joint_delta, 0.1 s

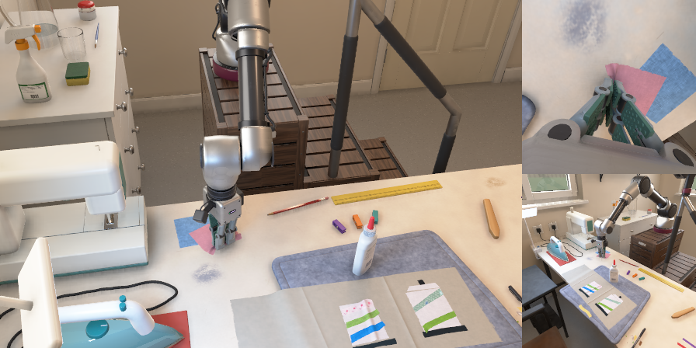R joints -83 56 82 0 42 58, 408 563 18, 0 0 -100, 43 -90 0, 2. Camera 502 1416 911, -16 -76 -63, -98 19 2

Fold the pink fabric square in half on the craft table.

R502498512501487497503
